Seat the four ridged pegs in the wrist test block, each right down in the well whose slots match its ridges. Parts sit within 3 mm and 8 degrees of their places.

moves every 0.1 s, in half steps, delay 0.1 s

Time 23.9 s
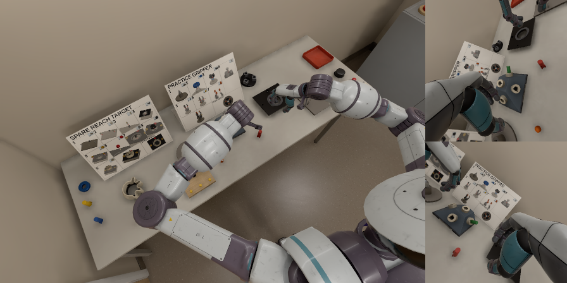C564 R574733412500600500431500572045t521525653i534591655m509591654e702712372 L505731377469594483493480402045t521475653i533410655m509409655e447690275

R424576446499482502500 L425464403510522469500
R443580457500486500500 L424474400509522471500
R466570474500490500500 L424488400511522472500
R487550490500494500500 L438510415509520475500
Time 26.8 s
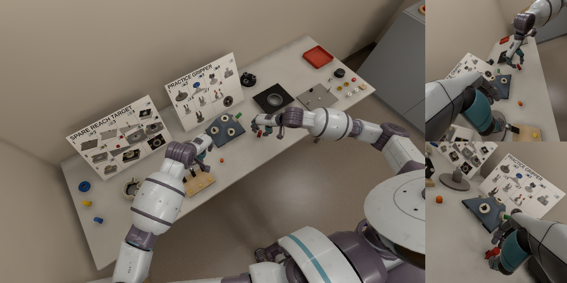C564 R558771399500600500421500561027t522534653i534582654m509581655e693730366 L483729346500600500463500407045t521475653i533410655m509409655e438679216

Rt500503500i500496500m500495500
Rt500503500m500495500
Rt500503500i500496500m500495500
Rt500503500i500496500m500495500
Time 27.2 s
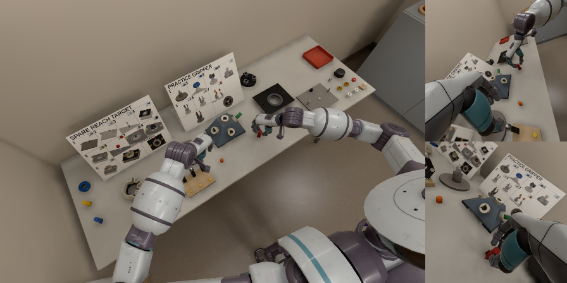C564 R558771399500600500421500561018t522538653i534578654m509576655e693730366 L483729346500600500463500407045t521475653i533410655m509409655e438679216

Rt500503500m500495500
Rt500499500i500496500m500500499
Ri500496500
Ri500496500m500501499
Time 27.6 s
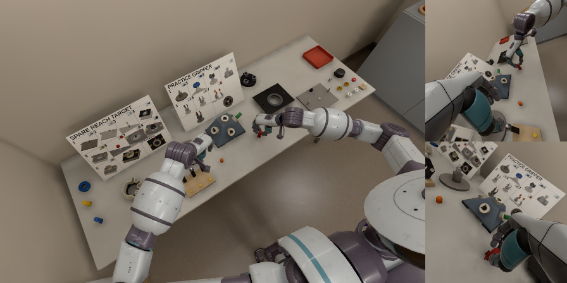C564 R558771399500600500421500561015t522538653i534573654m509574654e693730366 L483729346500600500463500407045t521475653i533410655m509409655e438679216

Ri500496500
Ri500496500
Ri500495500
Rt500505499i499499499m500499499
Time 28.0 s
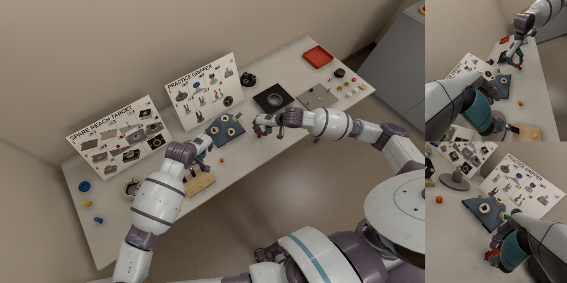C564 R558771399500600500421500561014t522537653i534569655m509574654e693730366 L483729346500600500463500407045t521475653i533410655m509409655e438679216

Rt501511497i499498498m500496498
Rt501512497i499498498
Ri499496499m500496499
Rt501511497i499494498m499494498
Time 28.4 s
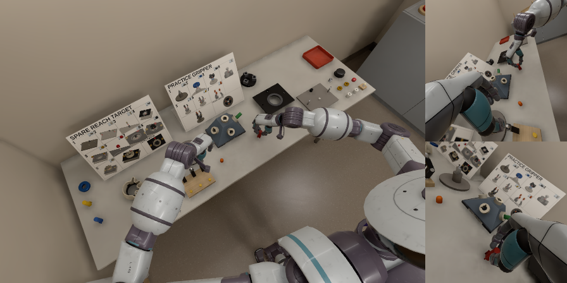C564 R558771399500600500421500561010t522541652i534569654m509573654e693730366 L483729346500600500463500407045t521475653i533410655m509409655e438679216

Rt501513496i498493497m499493497
hold
Rt501514496i499494498m500493497
R500496500
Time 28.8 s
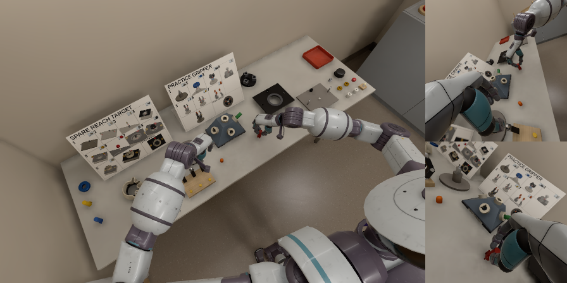C564 R558771399500600500421500561009t522541652i533569653m508573653e693730366 L483729346500600500463500407045t521475653i533410655m509409655e438679216

R500472500
R499442502
R493410501500492500500t501515496i498493498m499492497
R485396504502486501500t501513496i498494498m499493497e484452535
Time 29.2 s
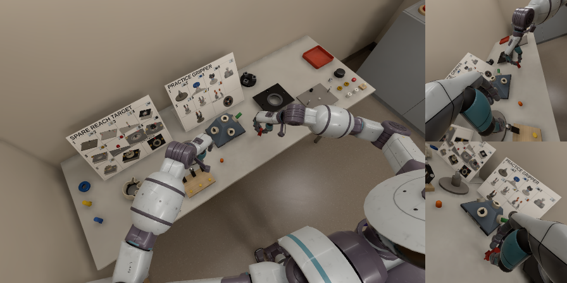C564 R558761399500600500420500560009t522541652i534568654m509573654e692726368 L483729346500600500463500407045t521475653i533410655m509409655e438679216

R465390510504480502500t501514496i498493498m499492497
R444400517502478501500t501517495i498492497m500491496
R421420524502476501500t501514496i499493497m500492497
R405436530502476501500t501513496m500493497
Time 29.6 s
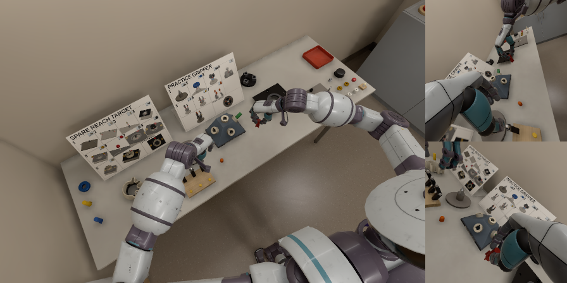C564 R550743401499600502413498549009t522542653i533568654m509573654e686719374 L483729346500600500463500407045t521475653i533410655m509409655e438679216

R396454530504476502500t501516495i499493497m500492496
R393464533504476502500t501518494i498492497m499491496
R390476534504478502500t501520493i498491496m499489495 L500500500
R390486534505478504500e399476516
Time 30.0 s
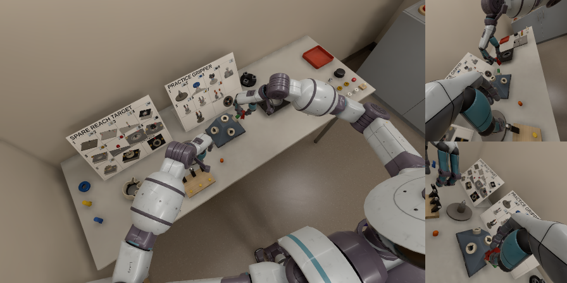C564 R529734408498600504406497533008t522542653i533568654m509573654e666714381 L483730346500600500463500407045t521475653i533410655m509409655e438679216

R401508530505480504500t502521493i498490496
R419528529503484503500i498491497
R450544519504488502500
R477542512504492502500
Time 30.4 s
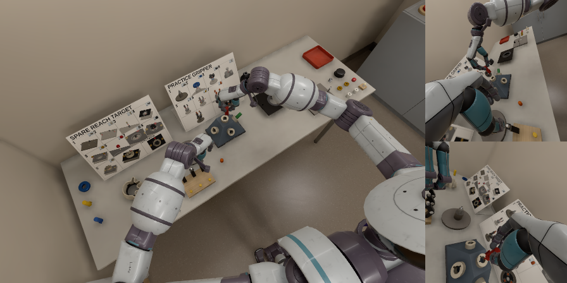C564 R510736414497600504402496520008t522542652i533568654m508573654e647711383 L483730346500600500463500407045t521475653i533410655m509409655e438679216

R496528505
R502512501t501514496i499493498m500491497
Rt500513496i499494498
hold
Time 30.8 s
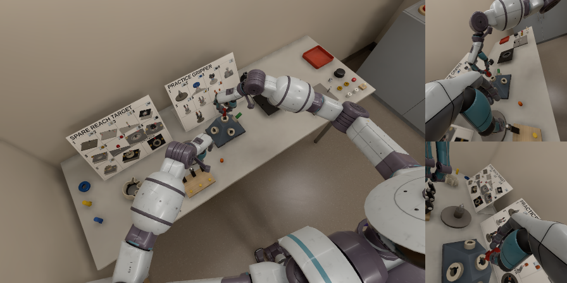C564 R508741415496600506402495518008t522542653i534568654m508573654e644713382 L483729346500600500463500407045t521475653i533410655m509409655e438679216

hold
hold
R500500500
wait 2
R503508497499502502500
R507516494499504502500
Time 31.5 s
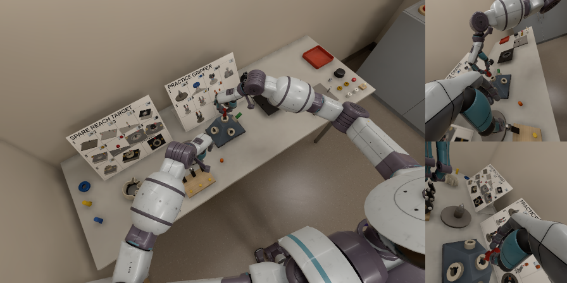C564 R508741415496600506402495518008t521541653i534567654m509573654e644713382 L483730346500600500463500407045t521475653i533410655m509409655e438679216

R509522495499504502500
R505520498
R502520501
R500518500
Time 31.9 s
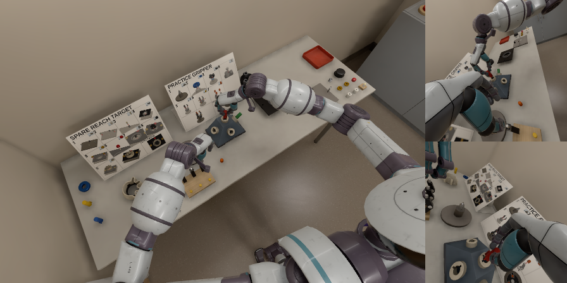C564 R510744414495600506402494520008t521541653i534567654m509573654e646716381 L483730346500600500463500407045t521475653i533410655m509409655e438679216

R497514503
R497514503
R499512502502490501500
R502510501502482501500
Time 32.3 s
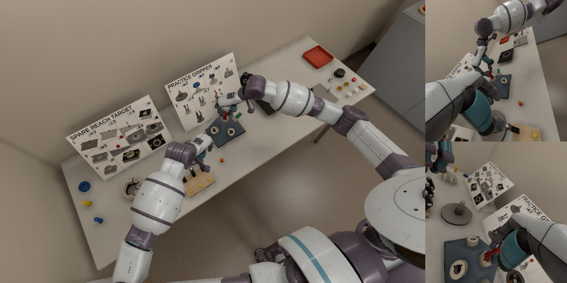C564 R509748414495600505402494520008t521541653i534567654m509573654e646717380 L483730346500600500463500407045t521475653i533410655m509409655e438679216

R502504501499486502500
hold
hold
hold
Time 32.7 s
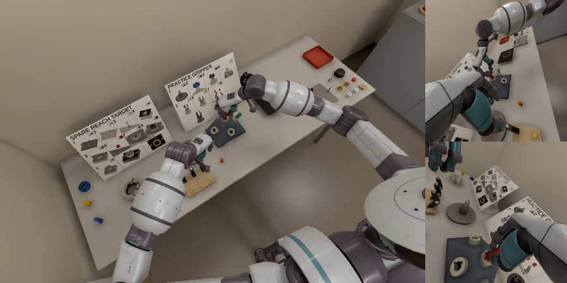C564 R509749414494600505401493512008t521541653i534567654m509573654e646717380 L483730346500600500463500407045t521475653i533410655m509409655e438679216

R500508500501506498500
R500516500500510500500
R501520498500508500500
R500516500
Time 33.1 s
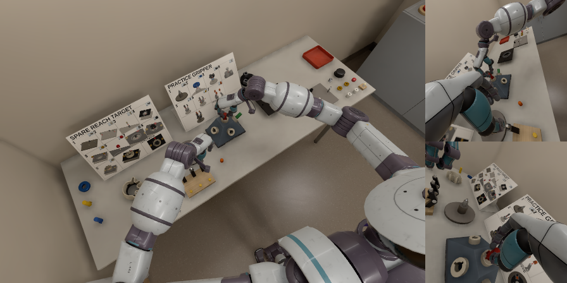C564 R509752414494600505402493516008t521541653i534567654m509573654e646719379 L483730346500600500463500407045t521475653i533410655m509409655e438679216

R500510500
Rt501514496m500490495
Rt501515496
Rt501517494i498493497m499489494
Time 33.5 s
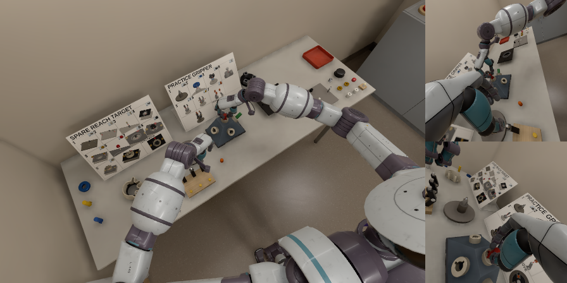C564 R509752414494600506402493517008t522541653i534567654m509573654e646719379 L483729346500600500463500407045t521475653i533410655m509409655e438679216

Rt501520493i498492497m499488494
Rt501510497i499496498m499494497 L485502493500498500500
R500504500t500499500i501500500m501500500 L460504482500494500500
Ri500501500 L432508467500488500500
Rt500499500i500501500m500501500 L407510454500482500500
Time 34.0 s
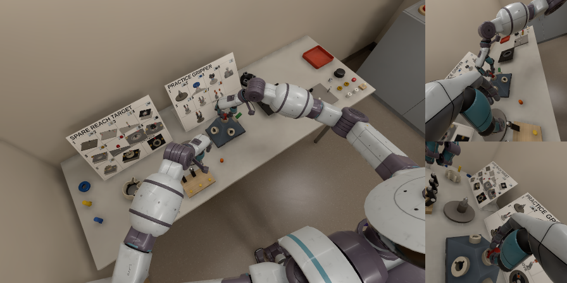C564 R509753414494600506402493517010t522541653i534568654m509573654e646719379 L478730344500600500465500406045t521475653i533410655m509409655e439676210

R501502498t500499500i499501500m500501500 L394512448500478500500
R501500498t500499500i500501500m500501500 L390512446500476500500
Rt500495500i500506500m500505500 L392512447500476500500
R499498502t500492500i501516500m500509500 L392512447500476500500
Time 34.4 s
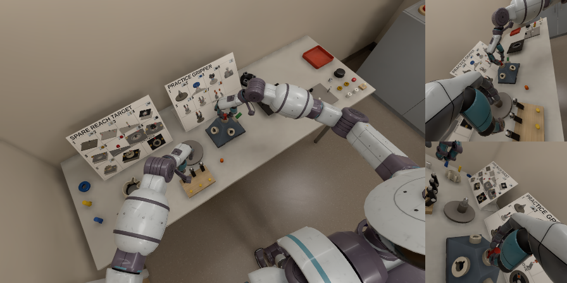C564 R509753414494600506402493517013t522539653i534569654m509575654e647719379 L460732335500600500478500403045t521475653i533410655m509409655e441670199

R500494500t500489500i500518500m500513500 L390512446500476500500
R500484500t500489500i499515500m500512500 L390512446500474500500
R504468500i499508500e504480511 L390512448499474502500e516476459
R509448500 L392512447499472502500
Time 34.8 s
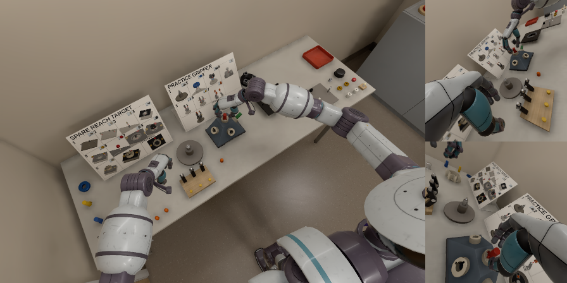C564 R509751414494600506402493516041t522527653i534588654m509589654e647718380 L435734322501600500497500400045t521475653i533410655m509409655e445661186

R530434507t500499500 L392512447499472502500
R559430520 L392514447500472500500
R589442536 L392512447500474500500
R606462543 L394512448499474502500
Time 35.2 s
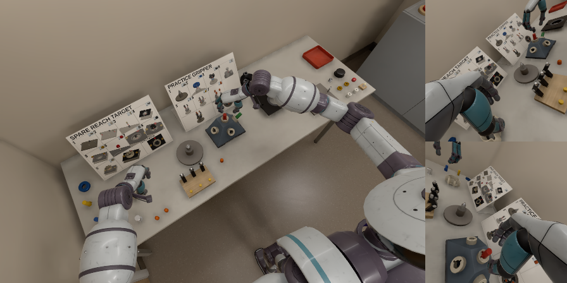C564 R515739415494600506402493517045t522525653i533590654m509591654e651713382 L415737313501600500514500401045t521475653i533410655m509409655e447658181

R602482542e583486500 L392512447499472502500
R583496535e569488498 L392514447499472502500
R551498523 L390514448499474502500
R524502511 L390516448499476502500
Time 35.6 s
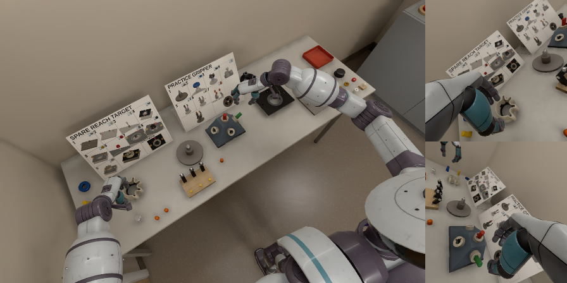C564 R535734423494600506402493517045t522525653i533590654m509591654e668710383 L394739302501600500533500406045t521475653i533410655m509409655e449656179

R507500503 L390518448499476502500
R502502501 L391522449499476502500
L395532450499476502500
L401544451499476502500
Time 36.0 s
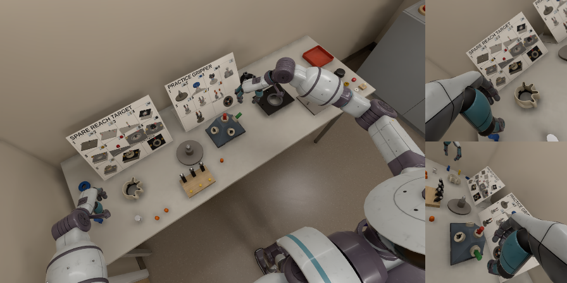C564 R538734425494600506402493517045t522525653i533590654m509591654e670710382 L372742291501600500548500412045t521475653i533410655m509409655e448657181

L421556462499480502500
L452560476499486502500
L480550491499492502500
L496526498
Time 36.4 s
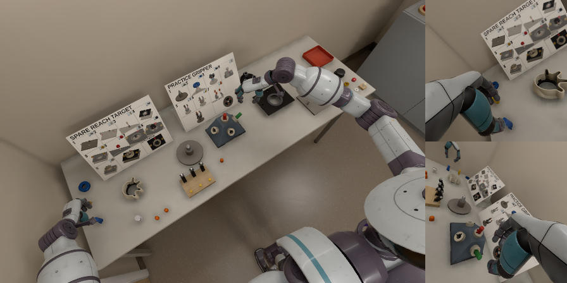C564 R538734425494600506402493517045t522525653i533590654m509591654e670710382 L355753282501600500560500420045t521475653i533410655m509409655e445663187

L502508501499498502500
hold
hold
hold
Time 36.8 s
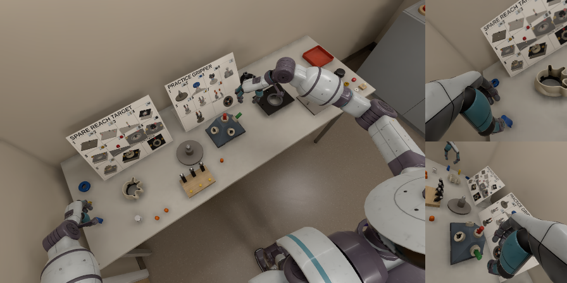C564 R538734425494600506402493517045t522525653i533590654m509591654e670710382 L355755282500600500562500421045t521475653i533410655m509409655e445663187

hold
L498514495t500498500i501503500m500502500
L497530492t500494500i501505500m500505500
L498548490m500505500
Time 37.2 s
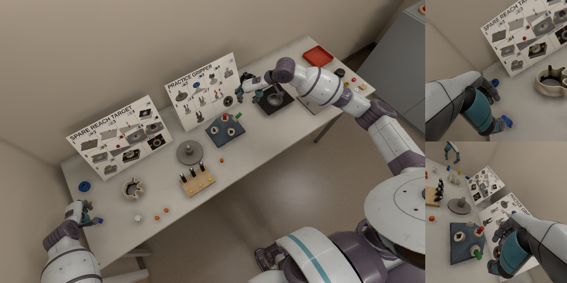C564 R538734425494600506402493517045t522525653i533590654m509591654e670710382 L355756282500600500561500421044t521475653i533410655m509410655e445663187

L497554492t500494499i499504499m500503499
L496550494t500499500i500501500m500501500
L499540497m500501500
L500530500i500499500
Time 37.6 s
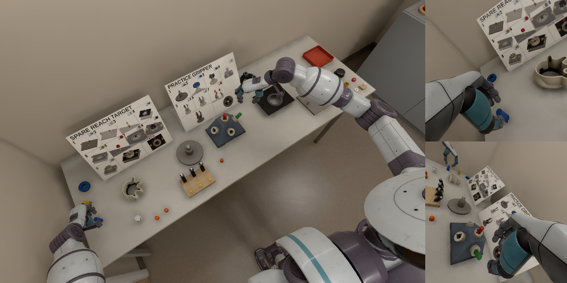C564 R538734425494600506402493517045t522525653i533590654m509591654e670710382 L354766280500600500561500421033t521468653i533416654m509414654e444666189

L500524500
L500516500
hold
hold
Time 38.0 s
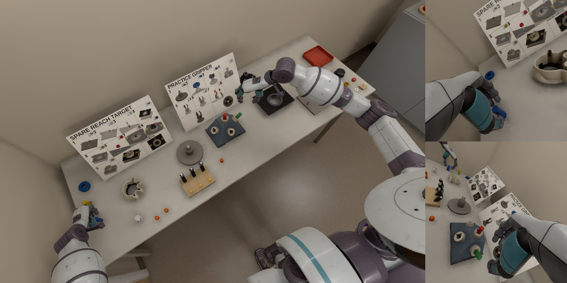C564 R538734425494600506402493517045t522525653i533590654m509591654e670710382 L354771280500600500561500421034t521469653i533415654m509415654e443668191

hold
Lt500498500i500501500m500502500
Lt500495500i500504500m500505500
Lt500495500
Lt500495500i500505500m500505500
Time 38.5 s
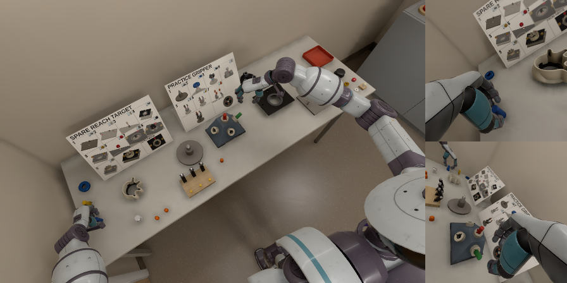C564 R538734425494600506402493517045t522525653i533590654m509591654e670710382 L354771280500600500561500421028t521466653i533417655m509418654e443668191

Lt500495500i500505500m500505500
Lt500496500i500505500m500505500
Lt500496500i500505500m500505500
Lt500495500i500505500m500505500
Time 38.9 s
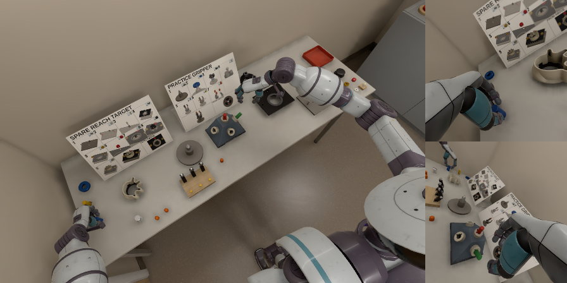C564 R538734425494600506402493517045t522525653i533590654m509591654e670710382 L354771280500600500561500421017t522461653i533423655m509424654e443668191

Li500505500m500505500
Lt499500500i500505500m500500499
Lt500501499i500503500m500499499
Lt501489497i499503499m500505498
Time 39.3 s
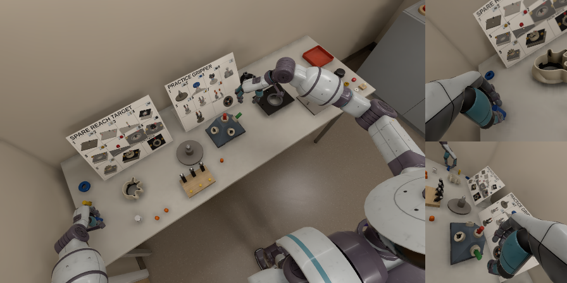C564 R538734425494600506402493517045t522525653i533590654m509591654e670710382 L354771280500600500561500421013t521461654i534428655m509426654e443668191

Lt502480494i499506497m499509497
Lm499509497
Li499507497
hold
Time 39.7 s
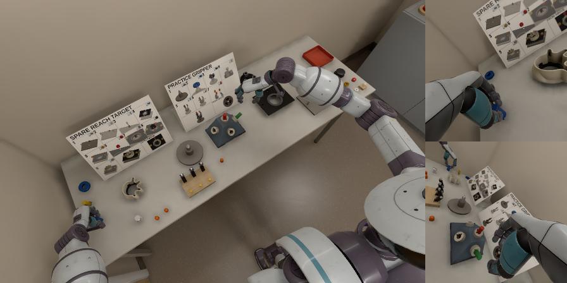C564 R538734425494600506402493517045t522525653i533590654m509591654e670710382 L354771280500600500561500421009t522457653i534428654m509427654e443668191

hold
L500470500
L502434501
L509396504505504504500t501483495i498508497m500509496
L524382511506508505500t501484495e520460452
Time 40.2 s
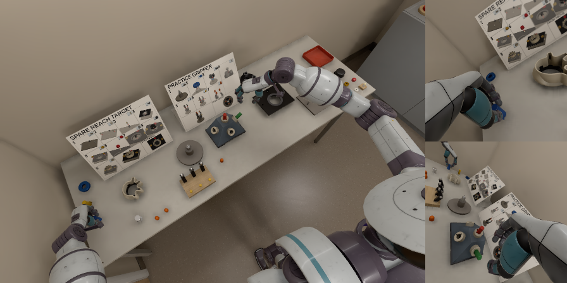C564 R538734425494600505402493517045t522525653i533590654m509591654e670710382 L354765280500600500561500421009t522457653i534428654m509427654e444666189

L545382522510510507500t501483495
L569392536511512505500t502481494i498509497m499510496
L590410545510512507500t502479492i498510496m499511495
L600432552511512505500t502478492i498511496m499512495
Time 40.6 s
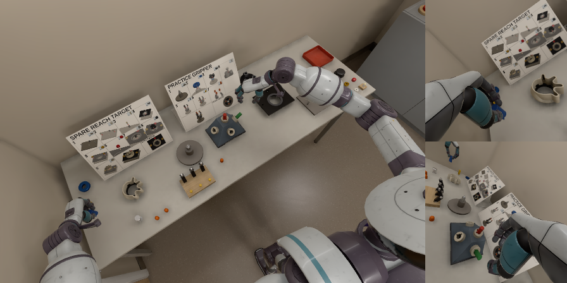C564 R538734425494600505402493517045t522525653i533590654m509591654e670710382 L362743285496600506556508418009t522457653i534428654m509427654e449657179

L609448556511512505500
L612458557512514508500
L616466559512514508500
L615468561512514508500
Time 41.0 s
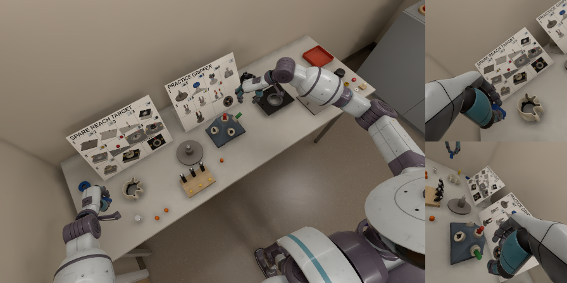C564 R538734425494600505402493517045t522525653i533590654m509591654e670710382 L386730298490598515547518414008t522456653i534428654m509427654e454648171

L617474562512514508500e507498490
L617478562512514508500e504510491
L618482560512514508500t501481494i498510497m499511495e500520496
L618486560511514509500t502479492i498511496m499512494
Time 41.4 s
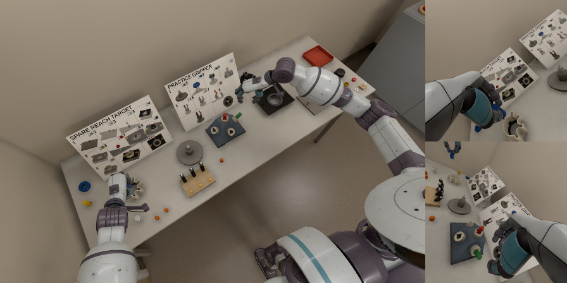C564 R538734425494600505402493517045t522525653i533590654m509591654e670710382 L409725310485596523538527412008t522456653i534428654m509427654e455649169

L617488562512514512500t501481494i498510497m499511495
L617494562512514512500t502478492i498511496m500512494
L619498562510514511500
L618500560510514511500t501481493i498510496m500510495
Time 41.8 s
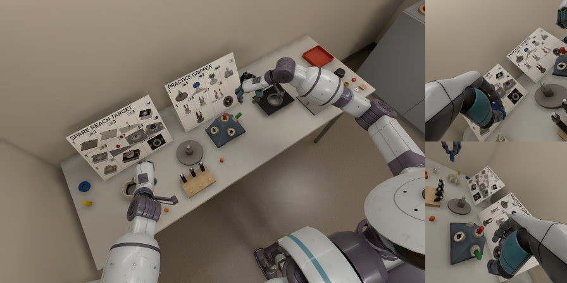C564 R538734425494600506402493517045t522525653i533590654m509591654e670710382 L430723322480593531528536411008t522456653i534428654m508428654e453654171

L618502560510514511500t501484495i498508497m499509496
L618502560512514512500t501482494i498509497m499510496
L618506560511514514500t502479493i497510497m499511495
L617512562509514513500t502478492i497511496
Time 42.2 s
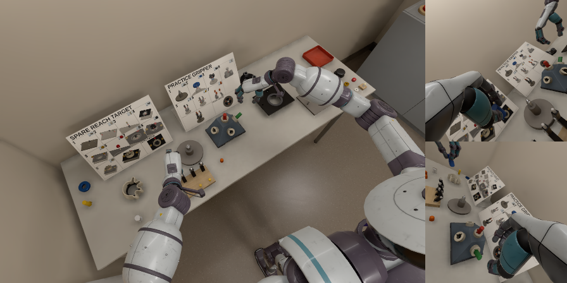C564 R538734425494600506402493517045t522525653i533590654m509591654e670710382 L453723335476589540516544412008t522457653i534428654m509428654e448661181

L617518562509512513500m499512495
L615524561509512513500
L614530558509512513500t501481493i498510496m500510495e475560614
L614534558509512513500t501482494e482562623
